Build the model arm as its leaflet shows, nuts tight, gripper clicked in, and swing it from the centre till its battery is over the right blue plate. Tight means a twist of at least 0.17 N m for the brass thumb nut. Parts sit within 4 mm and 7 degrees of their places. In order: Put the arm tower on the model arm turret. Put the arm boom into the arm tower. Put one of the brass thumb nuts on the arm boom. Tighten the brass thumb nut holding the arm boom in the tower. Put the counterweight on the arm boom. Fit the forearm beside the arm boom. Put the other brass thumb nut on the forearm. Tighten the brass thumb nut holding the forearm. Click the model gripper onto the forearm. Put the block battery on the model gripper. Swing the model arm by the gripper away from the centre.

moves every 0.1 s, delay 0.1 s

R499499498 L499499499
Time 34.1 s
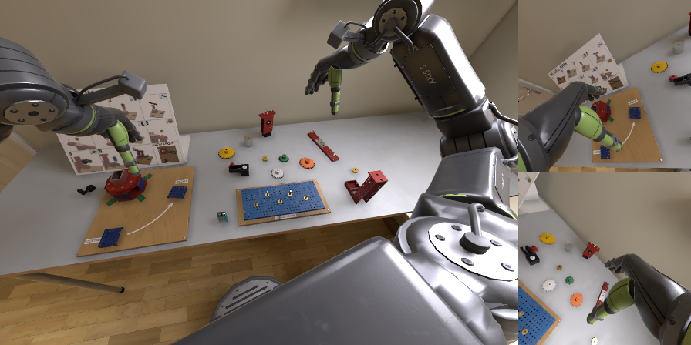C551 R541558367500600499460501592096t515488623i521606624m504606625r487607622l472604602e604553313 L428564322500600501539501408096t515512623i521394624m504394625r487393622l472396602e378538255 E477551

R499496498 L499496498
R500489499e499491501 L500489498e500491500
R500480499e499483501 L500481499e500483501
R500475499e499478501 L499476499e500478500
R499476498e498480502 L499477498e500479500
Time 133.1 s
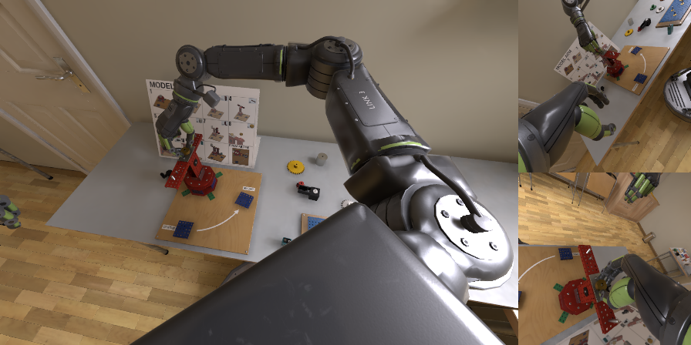C555 R445591338501600499416500446012t510535623i524565625m505561623r490540560l479540554e535538343 L382572272500600501442501418040t515481625i523426625m506425626r490460566l479461560e374545183 E470555

R501499499500530501500t509512496i498491498m501499500l500500498e513477497
R501499498500527501500m501501501r499501498l500501498
R501500498500525500500t505511497i499492498
R501500498500524500500t504510497i499491497m500501500r499501499
R501500498500524500500t504509497i499490496m500501500
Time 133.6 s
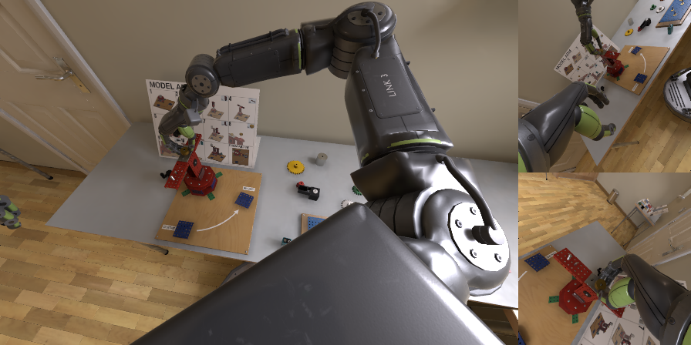C555 R444591338500600499400500497014t514534623i524566625m506561624r490541557l478541551e542526341 L382572272500600501442501418040t515481625i523426625m506425626r490460566l479461560e374545183 E470555

R500500498500525500500i498490497m500502500r500501499
R500500498501527500500t505511497i498489497m500501500r500501499e486473489
R501500498501531499500t506518494i498487496m500497499
R501500499500535499500t506523492i498485495m500494498
R500500500501541500500e473487490
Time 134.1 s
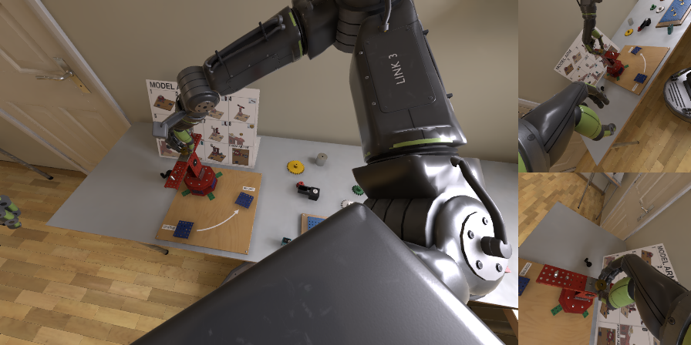C555 R445591338501600499412501548014t513534623i524564625m506561624r490543556l478542551e537513337 L382572272500600501442501418040t515481625i523426625m506425626r490460566l479461560e374546183 E470555

R501500500501546500500i497484495m500494498
R501500500501550499500t509520493i498486495
R501500501501553499500t512519494i498489496e458513494
R502500501500554499500t515517495i499493497m498491496
R504500501500554499500t515515496i499495498m497490496
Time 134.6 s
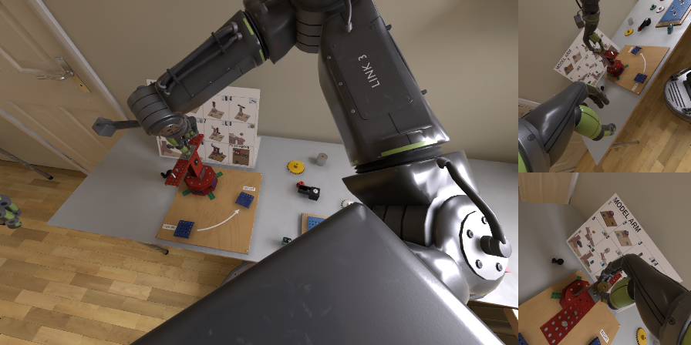C555 R444591339499600499482500598015t509532624i523560624m508566625r490543556l478542551e520511332 L382572273500600501442501418040t515481625i523426625m506425626r490460566l479461560e375545184 E470555

R504500500500555499500t510513496i499496499m498493498
R503500500500550499500t513513497
R502500500501530499500t515513497i498493498m500496499
Ri498489497m500501501
R502501501500502500500t509508498i499492498m500503501
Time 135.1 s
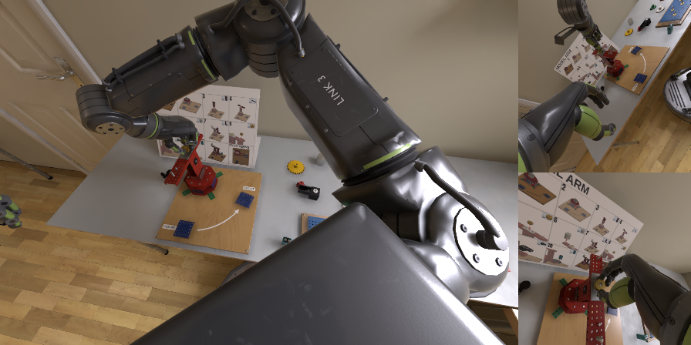C555 R445590339500600500555500583013t512535623i524565625m506560624r490543556l478542551e503518327 L382572273500600501442501418040t515481625i523426625m506425626r490460566l479461560e375546184 E470555

R502501501i499493498
Rt506505499i499495499m500501500
R500501501t502502500i499499500m500499500
R500502502t500499500i500501500m500499500
R501501502500497499500t500496500i500504500m500502500
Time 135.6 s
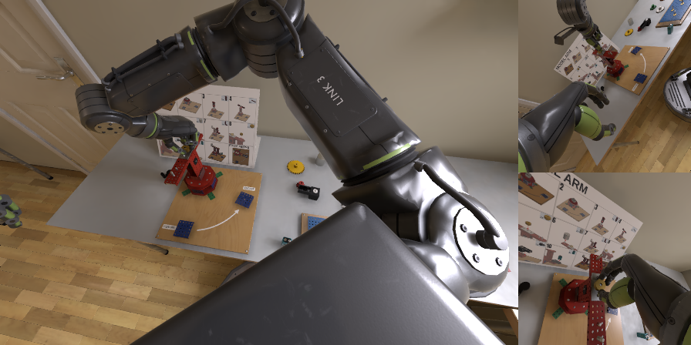C555 R445590339499600500556500583014t512534623i524565625m506562624r490543556l478542551e503518327 L382572273500600501442501418040t515481625i523426625m506425626r490460566l479461560e374546184 E470555

R502500501500490499500t501493500i500506500m500506500r500500501
R502499500500471500500t503491501i500507500m500507500r500497503l500499504
R501498500500452500500t504489502i500507501r500498506l500499503e532488513
R501498499500444500500t504493501i500499500r500499504l501498506
R502498498500443500500t502497501m501501501r500500503l501499504e545494516
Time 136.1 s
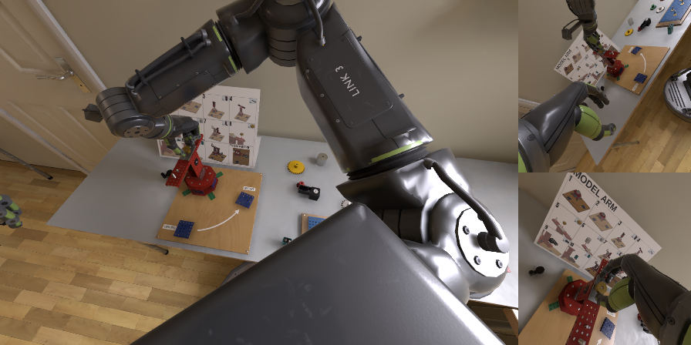C555 R445591339500600500508500600032t515524624i524573626m506569625r490540560l478540554e511515330 L382572273500600501442501418040t515481625i523426625m506425626r490460566l479461560e375546184 E470555

R501497499500443501500t500501500r500500502l501499504
R501497499500444501500r500500502l500500502
R501498499501450501500r500500502e539509511
R501499500501455501500r500500502l500500501e528503505
R500498500500459500500t500501500r500500502
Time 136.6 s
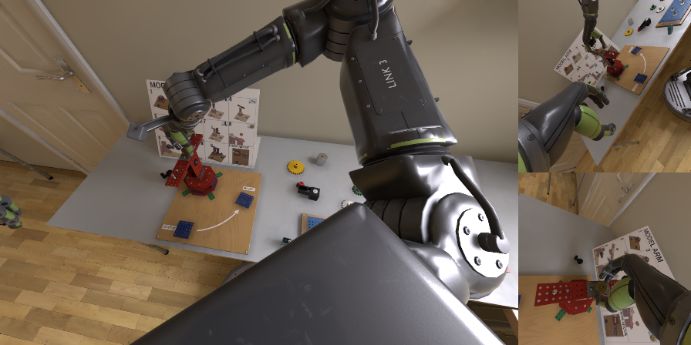C555 R444590338500600499420501560031t515523624i524569625m507569625r490540564l478539559e534517338 L382572272500600501442501418040t515481625i523426625m506425626r490460566l479461560e374546183 E470555

R500498500500464501500r500500502
R501499501500467501500
R502498501500467501500e506519506
R502498500500467501500
R501499500501465500500
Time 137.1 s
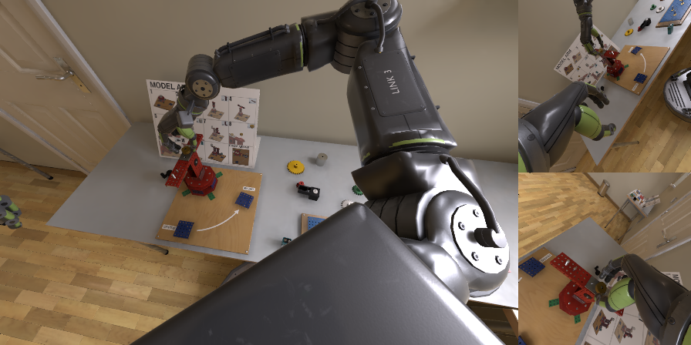C555 R444590338500600499400500498030t515524624i524569625m507569625r490540566l478539560e542523341 L382572272500600501442501418040t515481625i523426625m506425626r490460566l479461560e374545183 E470555

R502500500501461500500
R502500499500455500500
R501500499500451500500e464522499
R501499499500447500500
R501499499501444500500
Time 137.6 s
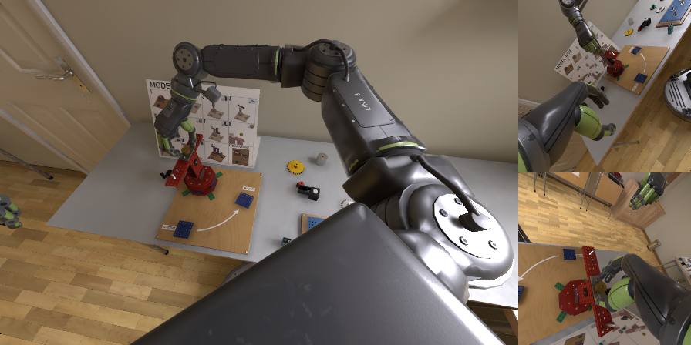C555 R444590338500600499433500426030t515524624i524569625m507569625r490540566l478539560e533539343 L382572272500600501442501418040t515481625i523426625m506425626r490460566l479461560e374546183 E470555

R502501499501443500500e440506481
R502502499501444500500
R502501499501461499500
R502499499501483499500
R503499501
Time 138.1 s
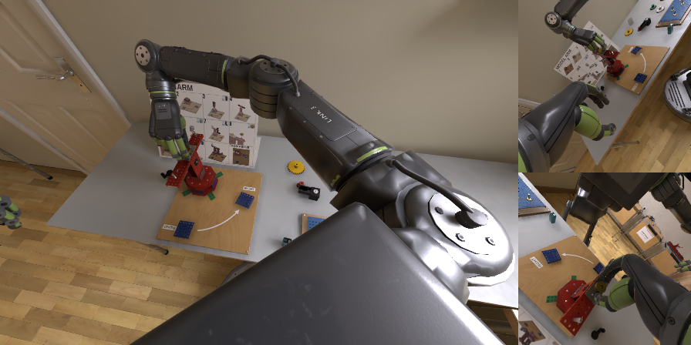C555 R445591338500600499515499401030t515524624i524569625m507569625r490540566l478539560e506543334 L382572272500600501442501418040t515481625i523426625m506425626r490460566l479461560e375546183 E470555

hold
hold
hold
R501500500501501499500t500505500i500496500
R502501501
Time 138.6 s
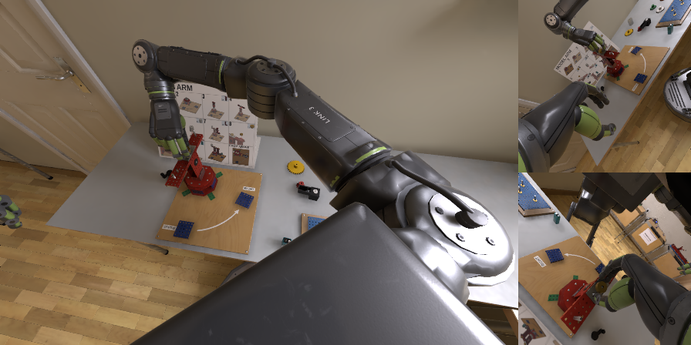C555 R445591338500600499516499401030t515524624i524569625m507570626r490540566l478539560e504543333 L382572272500600501442501418040t515481625i523426625m506425626r490460566l479461560e374546183 E470555

R502500500500502500500i500496500
R502500500500505500500t500503499i500499500m500497499
R502500500500512500500t501519494i499492498m499489496r500500498l501500498e512498505
R502500499500521500500t504534486i498485495m499481493r500500497
R502499499500535501500t506541480i497482493m498476490r500500497l501500497
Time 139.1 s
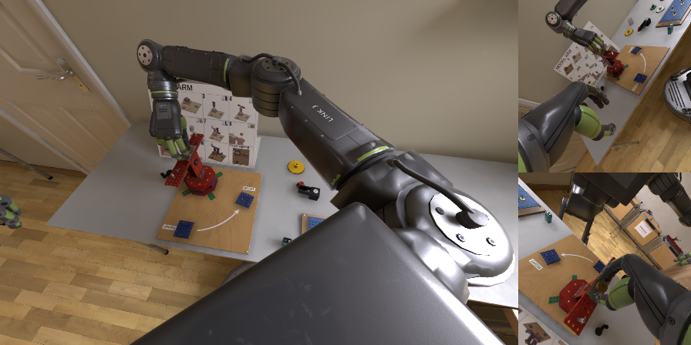C555 R445591339501600500502500400023t513529624i523562624m507572626r490540565l479539559e507542335 L382572272500600501442501418040t515481625i523426625m506425626r490460566l479461560e375545183 E470555

R501499499500547501500r500500497e550498519
R501498500500552501500t511534484i496480492m500485495r500500497l501500497
R501498499500551501500t513525490i497486495m501491497r500500497
R501498499500546501500t511515495i498489496m501497499r500500497l500500498e538486506
R501499499500540501500t511507499i498493498m501500500r500501497l500500498
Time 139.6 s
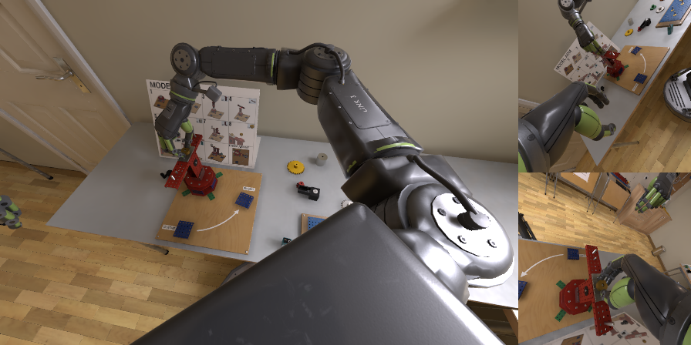C555 R445591338501600499426500433011t507537622i524563625m505562624r490540560l479539555e531541343 L382572272500600501442501418040t515481625i523426625m506425626r490460566l479461560e374546183 E470555

R501499499500535501500t511502500i498496499m501502500l500500498
R501499499500531501500t507496501i499499500m501505501r500501497l500501498e514478497
R501499499500527500500t504500500i499497499r500502499l500501500
R502499499500525500500t502505499i499493498m500497499r500501501
R501499499500525500500t501515496i498489497m499491497l500501501e499473493
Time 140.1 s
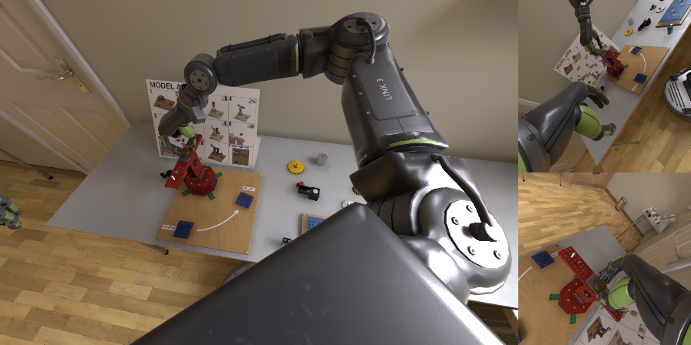C555 R444591338501600499401501487020t514531624i524564625m506567625r490542557l479540552e542529342 L382572272500600501442501418040t515481625i523426625m506425626r490460566l479461560e374546183 E470555

R501499499500525500500t503525491i498485495m499487495r499500500
R501499499500525500500t504527490i498484495m499489496r499501499l500501499
R501499500500527500500t505525491m500491497r500501498
R501499500500530500500t505521492i497486495m500494497r500501498l500501498e485479490
R502499500500535500500t505516495i497490497m501497499
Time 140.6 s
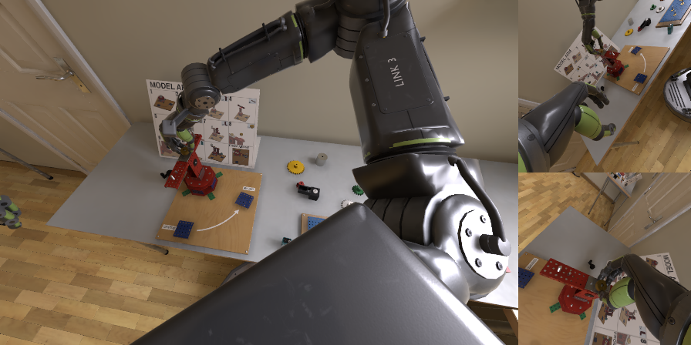C555 R444591338501600499406501535012t510534623i525563625m505560623r490543557l478541552e539516338 L382572272500600501442501418040t515481625i523426625m506425626r490460566l479461560e374546183 E470555

R502499499500541500500t505509498i498493498m501500500
R501500500500546500500t505506498i498494498m501500500e466489488
R501500500500550500500t505504499i498495498m500500501
R501500500500553500500t506504499i499497499m499500500e460512495
R502500500500554500500t506506499i499496499m499499500r500500501l501499501e460523498
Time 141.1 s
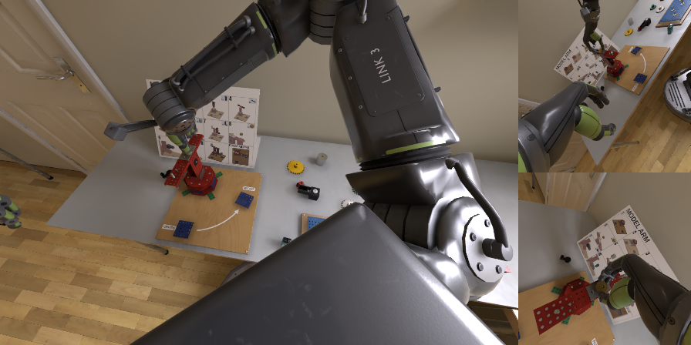C555 R445591339500600500462500592017t511531624i523562625m507563624r490543556l478542551e524509332 L382572272500600501442501418040t515481625i523426625m506425626r490460566l479461560e374546183 E470555

R502500500500554500500t504510498i499494498m500498499
R502499499499554499500t503513497i499492498m500496499
R502499498499550499500i499491497r500500499l500500499
R502499498500532500500t507512497m500496499e477508489
Rt510503500i499497499m500499500r500501498l500501498
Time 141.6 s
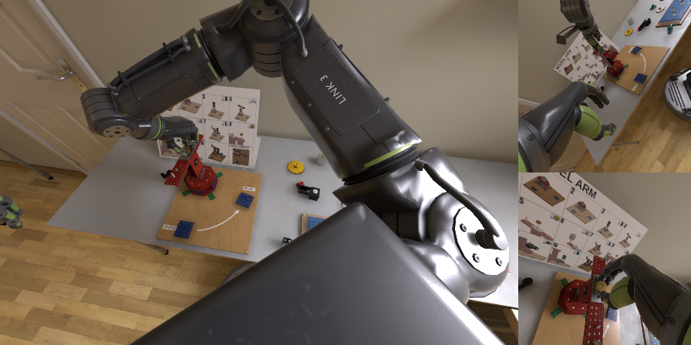C555 R445591339500600501552499585012t506534623i524562625m506562624r490543557l478541551e505518328 L382572272500600501442501418040t515481625i523426625m506425626r490460566l479461560e375546183 E470555

R502499499499503500500t510498501i499501500m500503501r500500501l500500501
Ri499501501r500499504l501499504
Rr500498506l501498505
Rt507500501i499499500m500499500r500500502l500500502
Rt501500501i500500499m500499500r500500498l500500499
